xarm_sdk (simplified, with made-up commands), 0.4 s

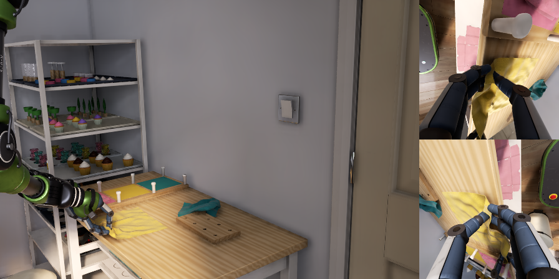R 342 -99 829, 50 8 -86, -86 15 -48, 0, tips 0 -6 147, 12 6 147, -12 5 149. L 347 85 810, 51 -5 -86, 86 9 50, 0, tips 0 6 147, 12 -5 148, -12 -5 148. Base. Camera -134 -1303 1383, 59 78 -21, 80 -60 -3
right.set_servo_cartesian([342.1, -99.1, 829.1, -150.9, 8.3, -95.5])
right.set_gripper_position(0)
right.move_thumb(0.0, -6.1, 146.9)
right.move_index(11.5, 5.9, 147.4)
right.move_middle(-11.5, 5.3, 148.5)
left.set_servo_cartesian([347.3, 84.6, 809.8, 149.7, 5.2, 93.3])
left.set_gripper_position(0)
left.move_thumb(0.0, 5.7, 146.8)
left.move_index(11.5, -4.9, 147.7)
left.move_middle(-11.5, -5.0, 148.1)
base.move(0.0, 0.0, 0.0)

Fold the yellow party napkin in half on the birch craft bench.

right.set_servo_cartesian([354.1, -105.2, 839.6, -155.1, 5.9, -95.5])
right.move_thumb(0.0, 6.8, 141.2)
right.move_index(11.5, -1.5, 144.3)
right.move_middle(-11.5, -6.6, 143.5)
left.set_servo_cartesian([356.6, 84.8, 837.0, 154.6, 5.0, 93.3])
left.move_thumb(0.0, -6.4, 141.2)
left.move_index(11.5, 4.4, 143.7)
left.move_middle(-11.5, 5.4, 143.5)
